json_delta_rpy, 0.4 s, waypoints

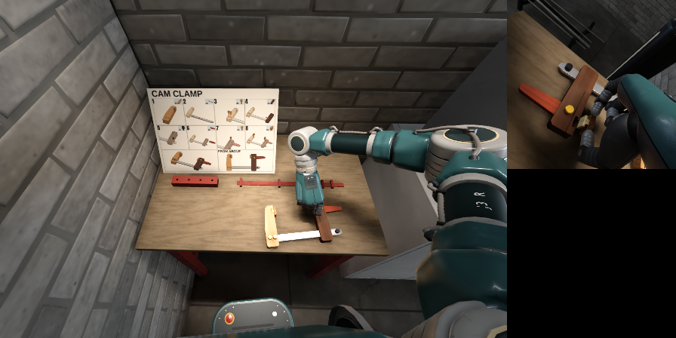R 408 -218 42, -1 -9 -100, -100 -4 1, 12, tips 18 28 107, 18 64 108, 7 45 62, -10 43 56, -22 42 51. Base. Head -5 55. Camera 126 -9 675, 57 -5 -82, -8 -100 0

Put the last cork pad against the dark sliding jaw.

{"arm": {"position": {"x": -2.4, "y": -5.1, "z": -6.4}, "rotation": {"roll": 2.4, "pitch": -2.2, "yaw": -2.9}, "grip": 0.00, "thumb": {"thumb_x": 0.5, "thumb_y": 3.2, "thumb_z": -2.0}, "index": {"index_x": 0.5, "index_y": -5.0, "index_z": -2.4}, "middle": {"middle_x": 0.0, "middle_y": -0.8, "middle_z": 0.5}, "ring": {"ring_x": -0.3, "ring_y": -0.6, "ring_z": 0.2}, "little": {"little_x": 0.6, "little_y": -0.4, "little_z": 0.3}}, "base": {"forward": -0.1, "left": 0.0, "turn_left": 0.0}}
